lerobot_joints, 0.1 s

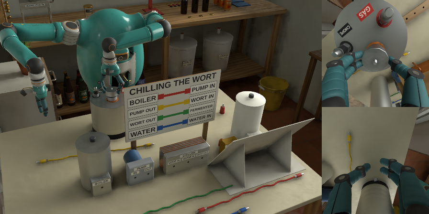R joints 79 98 -79 105 -78 77 18, 391 -454 973, 0 0 -100, -100 -9 0, 21, tips 0 -20 146, 12 19 147, -12 18 146. L joints 112 16 -80 77 -76 84 135, 405 -129 1024, 1 -2 -100, 60 80 0, 51, tips 0 35 145, 12 -34 146, -12 -33 146. Torso joints 486. Base. Camera 1815 -509 1877, -76 35 -55, 40 91 2
{"right_j1.pos": 79.1, "right_j2.pos": 98.4, "right_j3.pos": -79.2, "right_j4.pos": 104.6, "right_j5.pos": -78.3, "right_j6.pos": 77.1, "right_j7.pos": 17.6, "right_grip.pos": 17, "right_thumb_x.pos": 0.0, "right_thumb_y.pos": -19.9, "right_thumb_z.pos": 145.5, "right_index_x.pos": 11.5, "right_index_y.pos": 18.5, "right_index_z.pos": 147.0, "right_middle_x.pos": -11.5, "right_middle_y.pos": 18.1, "right_middle_z.pos": 146.2, "left_j1.pos": 111.6, "left_j2.pos": 16.4, "left_j3.pos": -80.4, "left_j4.pos": 76.7, "left_j5.pos": -75.9, "left_j6.pos": 84.3, "left_j7.pos": 135.5, "left_grip.pos": 41, "left_thumb_x.pos": 0.0, "left_thumb_y.pos": 34.9, "left_thumb_z.pos": 145.3, "left_index_x.pos": 11.5, "left_index_y.pos": -33.9, "left_index_z.pos": 146.4, "left_middle_x.pos": -11.5, "left_middle_y.pos": -33.2, "left_middle_z.pos": 146.1, "t1.pos": 486.0, "forward.pos": 0.0, "left.pos": 0.0, "turn_left.pos": 0.0}

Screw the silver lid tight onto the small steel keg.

{"right_j1.pos": 79.0, "right_j2.pos": 98.4, "right_j3.pos": -79.2, "right_j4.pos": 104.6, "right_j5.pos": -78.3, "right_j6.pos": 77.1, "right_j7.pos": 17.6, "right_grip.pos": 17, "right_thumb_x.pos": 0.0, "right_thumb_y.pos": -20.1, "right_thumb_z.pos": 145.5, "right_index_x.pos": 11.5, "right_index_y.pos": 18.6, "right_index_z.pos": 146.9, "right_middle_x.pos": -11.5, "right_middle_y.pos": 18.2, "right_middle_z.pos": 146.2, "left_j1.pos": 111.2, "left_j2.pos": 16.1, "left_j3.pos": -80.7, "left_j4.pos": 76.4, "left_j5.pos": -76.2, "left_j6.pos": 84.0, "left_j7.pos": 135.2, "left_grip.pos": 29, "left_thumb_x.pos": 0.0, "left_thumb_y.pos": 21.9, "left_thumb_z.pos": 143.0, "left_index_x.pos": 11.5, "left_index_y.pos": -22.5, "left_index_z.pos": 144.3, "left_middle_x.pos": -11.5, "left_middle_y.pos": -23.1, "left_middle_z.pos": 144.3, "t1.pos": 486.0, "forward.pos": 0.0, "left.pos": 0.1, "turn_left.pos": 0.0}
